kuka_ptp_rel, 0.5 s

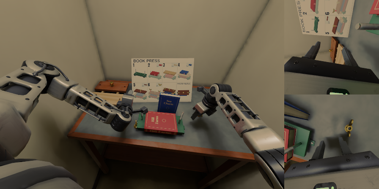R joints 60 -1 -40 38 39 -81 -29, 606 -63 59, 12 15 -98, 80 -60 0, 44. L joints 80 53 -124 122 -8 -90 23, 483 293 147, 87 37 -32, -36 3 -93, 70. Torso joints 439. Base. Head 26 40. Camera 116 38 543, 69 34 -64, 44 -90 0

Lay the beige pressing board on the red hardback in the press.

R: PTP_REL {A1 0.04, A2 -0.05, A3 0.00, A4 -0.19, A5 0.01, A6 0.09, A7 -0.07}
L: PTP_REL {A1 -15.43, A2 5.08, A3 0.17, A4 -16.11, A5 -20.84, A6 6.96, A7 20.34}
